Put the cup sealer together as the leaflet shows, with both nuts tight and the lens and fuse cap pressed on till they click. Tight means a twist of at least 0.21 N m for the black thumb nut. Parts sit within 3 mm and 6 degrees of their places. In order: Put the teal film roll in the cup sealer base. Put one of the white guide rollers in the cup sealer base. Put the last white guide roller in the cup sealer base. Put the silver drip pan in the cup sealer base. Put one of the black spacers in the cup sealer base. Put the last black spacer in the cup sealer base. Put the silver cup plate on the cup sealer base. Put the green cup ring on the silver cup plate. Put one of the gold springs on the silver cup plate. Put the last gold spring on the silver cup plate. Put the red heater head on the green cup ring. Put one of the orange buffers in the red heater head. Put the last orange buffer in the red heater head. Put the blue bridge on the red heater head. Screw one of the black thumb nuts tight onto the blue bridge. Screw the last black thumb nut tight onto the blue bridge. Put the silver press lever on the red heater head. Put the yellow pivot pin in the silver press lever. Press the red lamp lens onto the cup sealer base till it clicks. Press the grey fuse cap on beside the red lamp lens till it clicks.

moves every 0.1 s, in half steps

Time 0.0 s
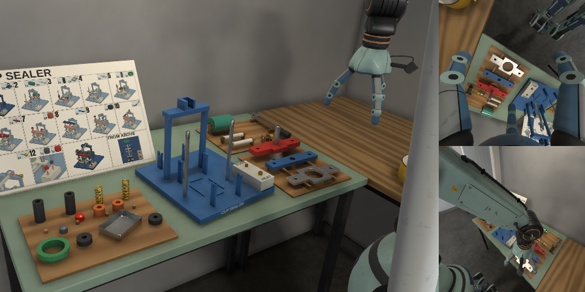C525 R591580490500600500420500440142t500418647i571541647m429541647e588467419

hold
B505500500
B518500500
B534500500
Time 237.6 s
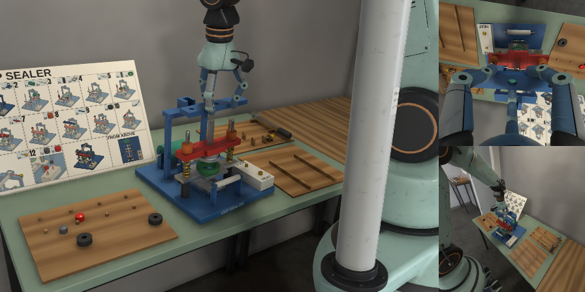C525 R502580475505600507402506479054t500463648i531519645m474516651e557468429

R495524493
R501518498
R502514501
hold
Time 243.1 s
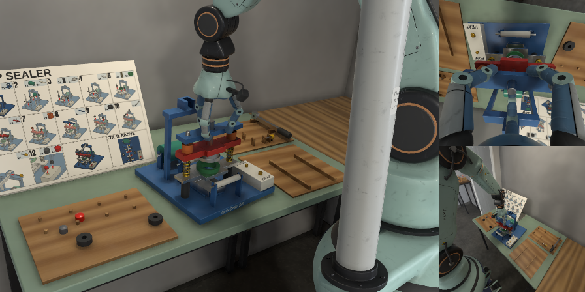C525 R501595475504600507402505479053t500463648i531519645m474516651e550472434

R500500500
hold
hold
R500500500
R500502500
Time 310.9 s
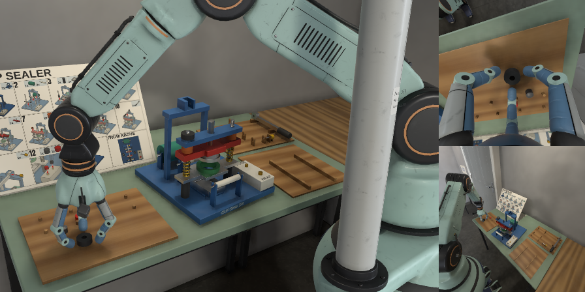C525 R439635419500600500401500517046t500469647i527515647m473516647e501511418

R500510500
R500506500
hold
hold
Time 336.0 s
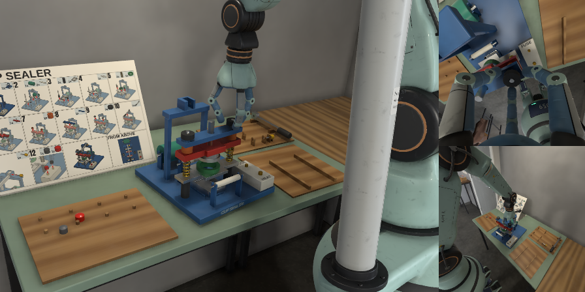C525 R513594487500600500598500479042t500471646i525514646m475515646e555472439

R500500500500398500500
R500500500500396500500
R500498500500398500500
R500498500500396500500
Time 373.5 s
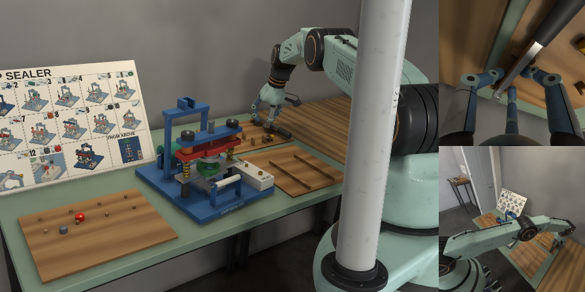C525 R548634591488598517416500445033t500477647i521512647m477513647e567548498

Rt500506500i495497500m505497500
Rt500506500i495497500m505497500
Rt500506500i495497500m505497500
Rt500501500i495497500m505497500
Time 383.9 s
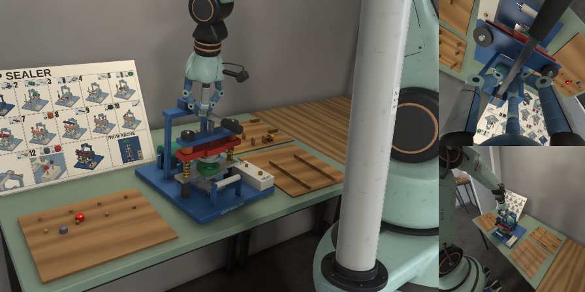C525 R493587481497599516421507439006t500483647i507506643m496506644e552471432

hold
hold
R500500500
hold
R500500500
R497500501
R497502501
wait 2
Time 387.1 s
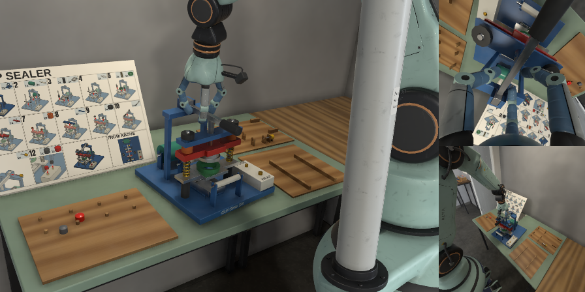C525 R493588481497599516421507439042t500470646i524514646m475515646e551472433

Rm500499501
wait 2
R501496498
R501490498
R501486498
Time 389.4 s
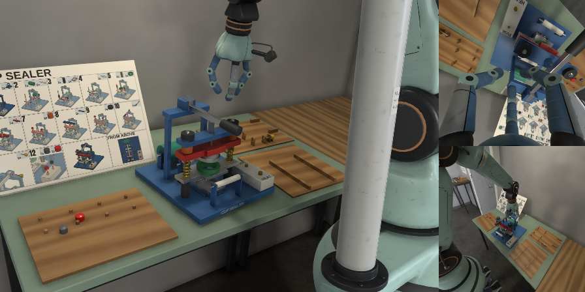C525 R510579498493599509420500440033t500475647i522512646m479512647e560469435

R542534565495500502500
R540536564496500503500
R542534563496502503500
R543534561496502503500
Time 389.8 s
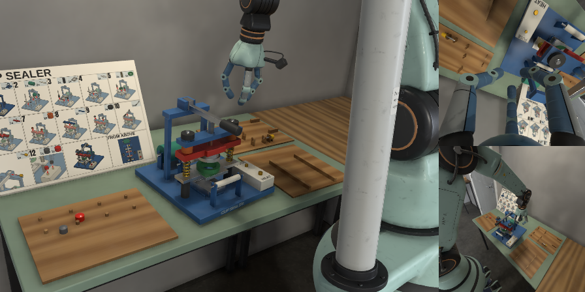C525 R519586512491599505419496441034t500475647i522512647m479512647e559474446

R544532564496502503500
R544530564496502503500
R544532564495500502500
R542536563495500502500
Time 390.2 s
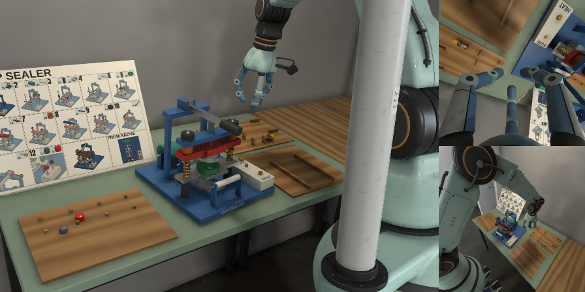C525 R528593526489599500419491442034t500475647i522512647m479512647e559481458

R542534563496502503500
R544532564496502503500
R543532561496500503500
R543534561496500503500
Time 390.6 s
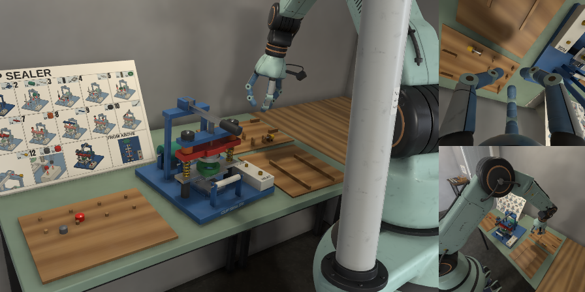C525 R538601539487599496419487443034t500475647i522512647m479512647e562491470

R544534564496502503500
R546536565495502502500
R543542561495502502500
R541550558496500503500
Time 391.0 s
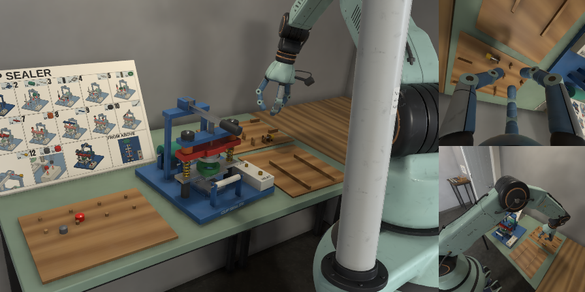C525 R547608553485599492419484444034t500475647i522512647m479512647e567504482

R533560554496500503500
R526568546496502503500
R516568535
R508560524499500502500
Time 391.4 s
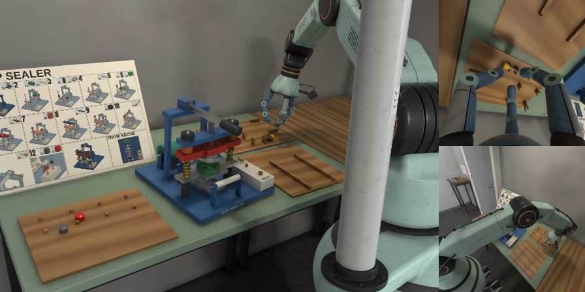C525 R553623563483598489419480445034t500475647i522512647m479512647e570522492

R504546515499500502500
R502536510
R500518504
hold
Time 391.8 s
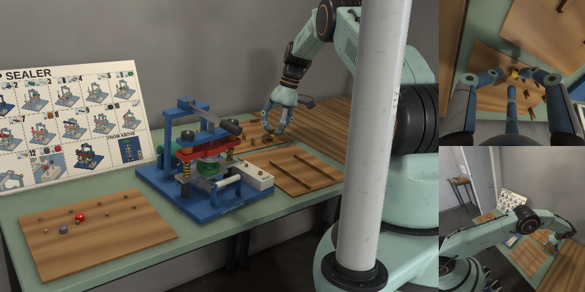C525 R554630565483598488419479445034t500475647i522512647m479512647e571530495

hold
R500504500t500501500i499500500m501500500
R501506503t500505498i495497498m505497498
R501508503500502500500t500501500i499500500m501500500
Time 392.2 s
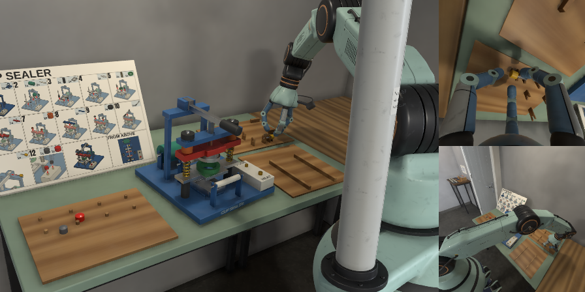C525 R554631565483598489419479445031t500476646i521512646m480512646e571530495

R502510501t500503499i496498499m504498499
R500514500t500498501i501501501m499501501
R499514502t500503499i497498499m503498499
R499512502t500500501i501500501m499501501
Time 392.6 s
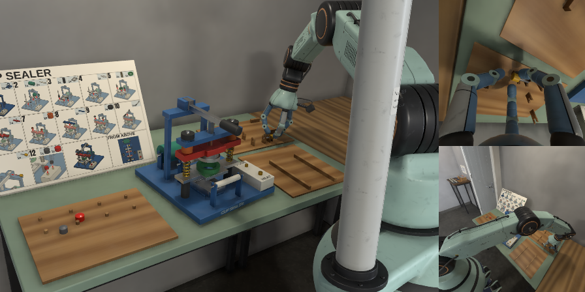C525 R554633566483598489418479446027t500478646i519511646m482511646e571532496

R500510500
R500508500
hold
Rm499500500
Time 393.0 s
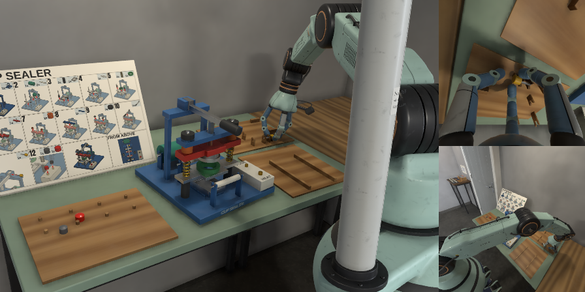C525 R554635566483598489418479446028t500478647i519511647m481511647e571534496

hold
hold
R500502500
R500504500
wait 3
Rt500504500i497499500m503499500
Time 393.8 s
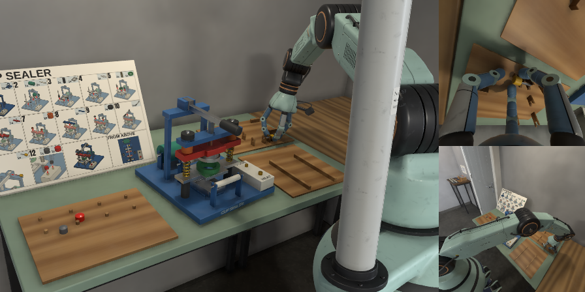C525 R554636566483598489418479446028t500478647i519511647m480511647e571534496

hold
hold
Rt500504500i497498500m502498500
Rt500504500i497498500m503498500
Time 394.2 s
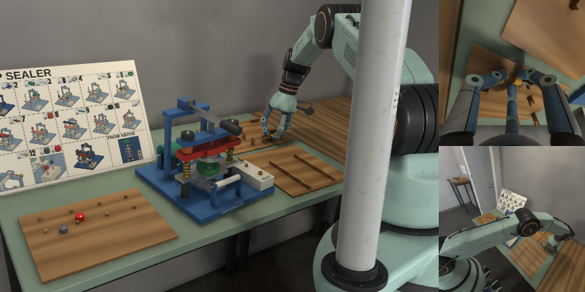C525 R554636566483598489418479446021t500482647i516510647m483510647e571534496

Rt500504500i497498500
Rt500504500m503498500
Rt500505500i497498499m502499500
Rt500505499i496498498m503498499
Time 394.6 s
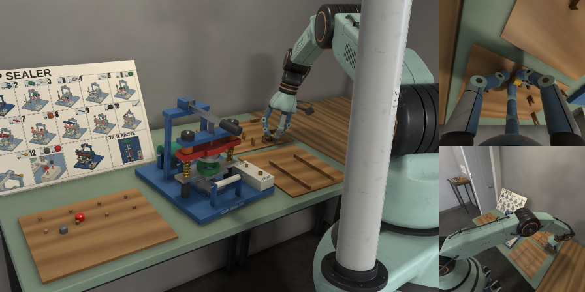C525 R554635566483598489418479446015t500488647i515508647m485508647e571534496

R500502500t500506498i495498498m504498499
Rt500506498i495498498m505498498
Rm506498498
R500500500m506499497
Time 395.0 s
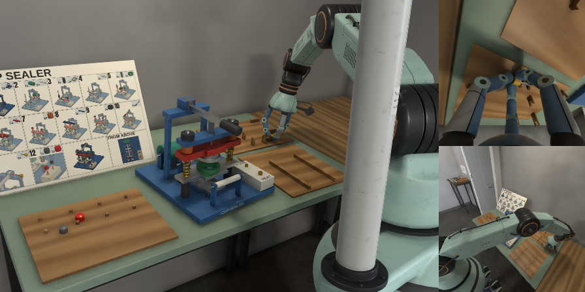C525 R554636566483598489418479446009t500494645i514507647m486507647e571534496

R500496500i495500499m506500498
R500492500
R500488500
R500486500
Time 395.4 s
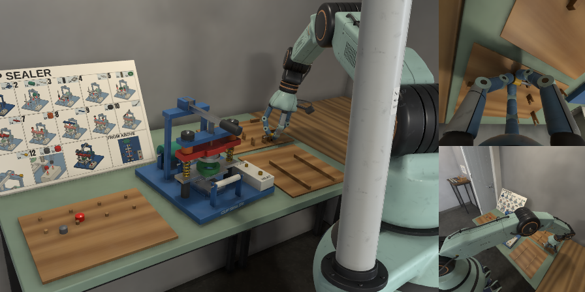C525 R554634566483598489418479446009t500495645i514508647m487508647e571533496

R500484500
R500482500
R500482500
R500486500
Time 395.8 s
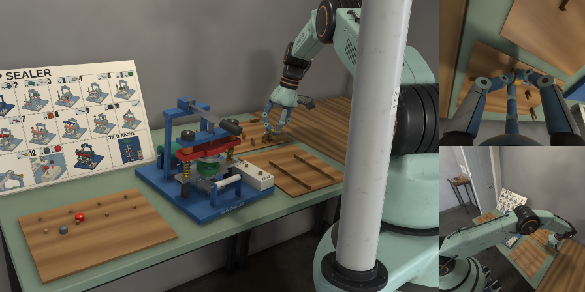C525 R554630566483598489418479446009t500495645i514508647m487508647e571530495

R500490500
R499492502
hold
hold
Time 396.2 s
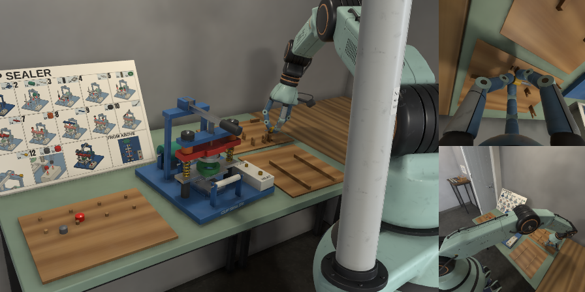C525 R553629566483598489418479446009t500495645i514508647m487508647e571530495

hold
R499486497
R498472495
R495454491
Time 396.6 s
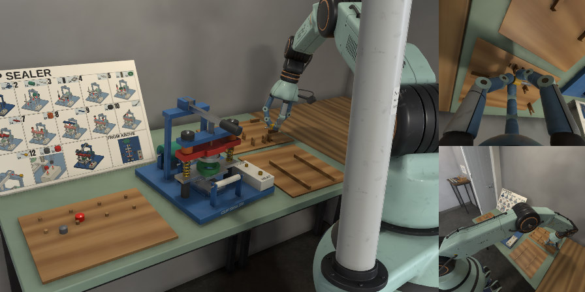C525 R553625565483598489418479446009t500495645i514508647m487508647e571527494

R492446485
R482438478
R473436469498498499500
R463442457498496499500
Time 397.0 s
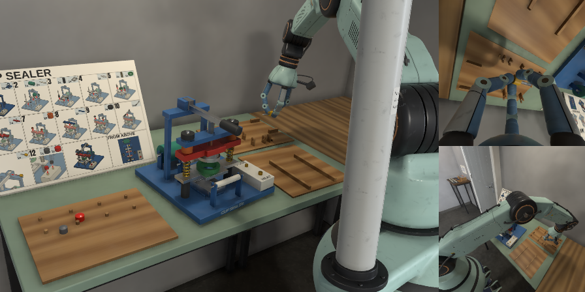C525 R549611559483598489419480445009t500495645i514508647m487508647e569515489

R453450446500496500500
R446452442500496500500
R444452441500496500500
R446452442498494499500
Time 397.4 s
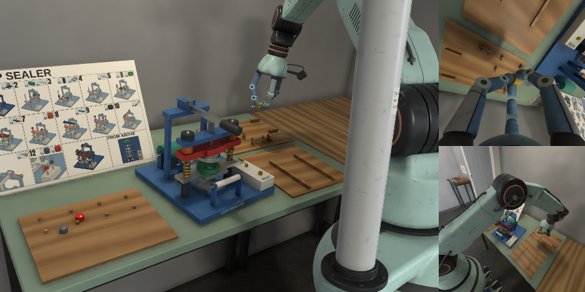C525 R537601547483598489420480443009t500495645i514508647m487508647e564501479

R449452441
R447454440497496501500
R444454441499494502500
R443454443500494500500
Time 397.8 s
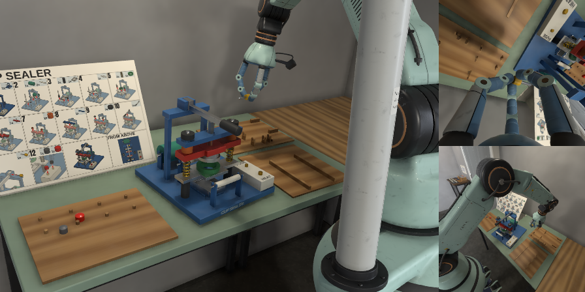C525 R526591534484598488423480440009t500495645i514508647m487508647e559491469

R445456444498496499500
R448458443498496499500
R450464444500496500500
R451474445499496502500
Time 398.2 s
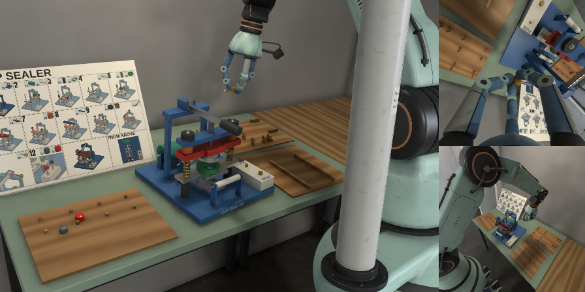C525 R514582522485598488424481438009t500495645i514508647m487508647e556483459

R452484448
R457496456
R461506461
R465514467
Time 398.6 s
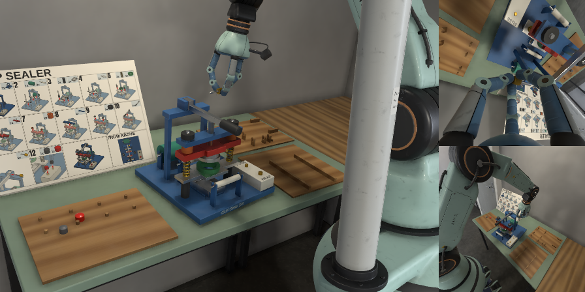C525 R505582512484598487425480437009t500495645i514508647m487508647e554480454

R465516467
R470514474
R477510480
R483506485
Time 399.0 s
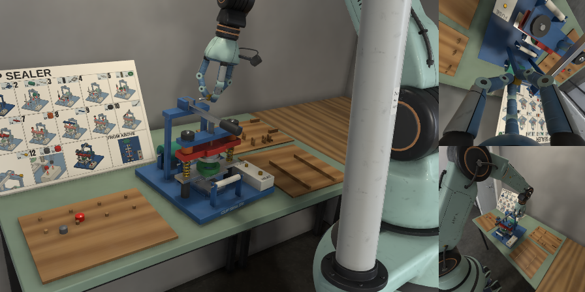C525 R499585507484598487425480437009t500495645i514508647m487508647e551481452

R487504489
R491504491
R494504495
hold
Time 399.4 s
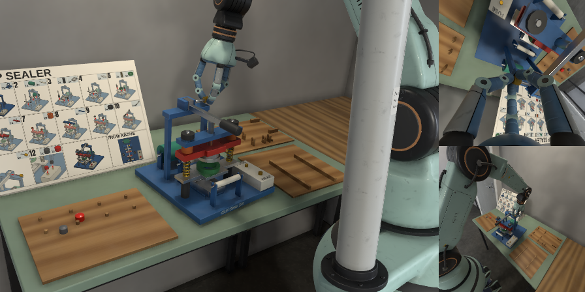C525 R497586505484598487425480437009t500495645i514508647m487508647e550481452

R500500500
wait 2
R498500499
R496500498500498500500
R495500497
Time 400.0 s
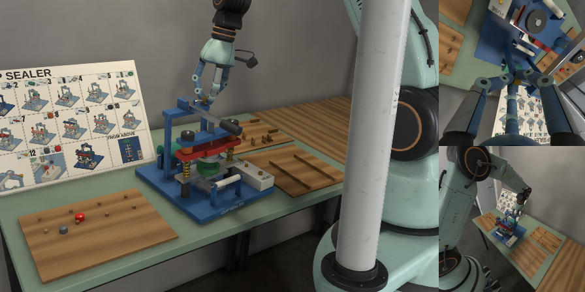C525 R497586505484598487425480437009t500495645i514508647m487508647e550481452

R495502496
R497502496
R496500498
R495500497
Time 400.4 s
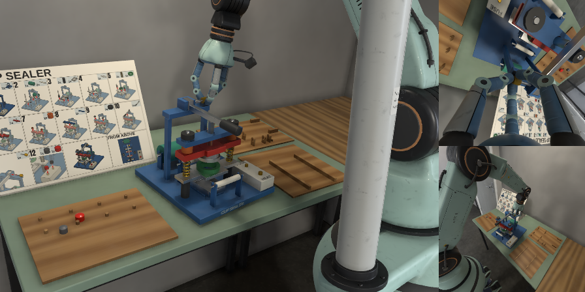C525 R496586504484598487425480437009t500495645i514508647m487508647e550481451

R495502497
R496502498
R497500496
R495500496
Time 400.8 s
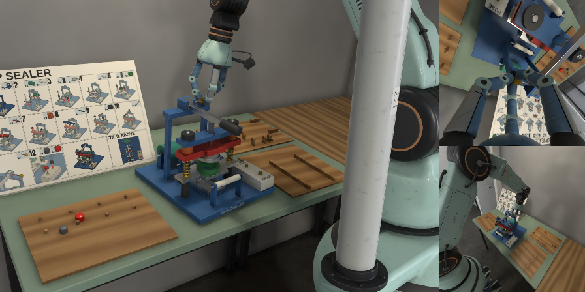C525 R495586504484598487425480437009t500495645i514508647m487508647e549481451

R495498496
hold
R499498497
R498500499
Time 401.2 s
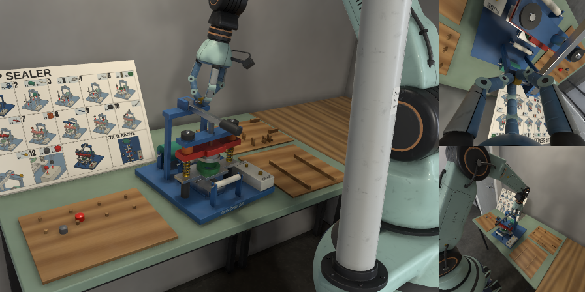C525 R495586503484598487425480437009t500495645i514508647m487508647e549481451

R498500499
hold
hold
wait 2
R498500499
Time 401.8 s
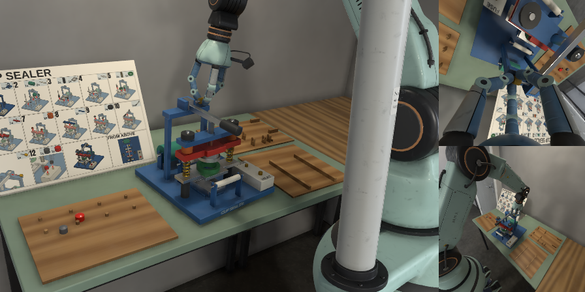C525 R494586503484598487425480437009t500495645i514508647m487508647e549481451

R496500498
R496500498
R496500498
R496500498
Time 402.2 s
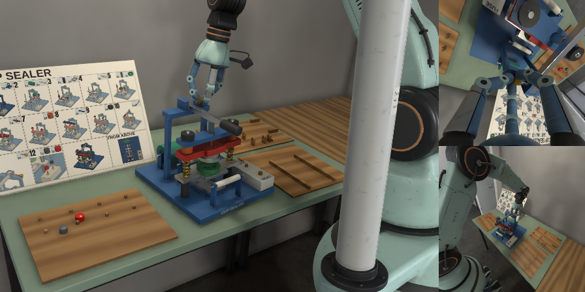C525 R494586502484598487425480437009t500495645i514508647m487508647e549481451

R495500496
hold
R497500496
R497500496
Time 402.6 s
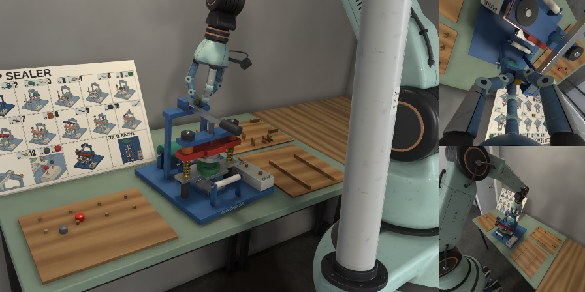C525 R493586502484598487425480437009t500495645i514508647m487508647e548481450

hold
hold
hold
R498500499
R496500498
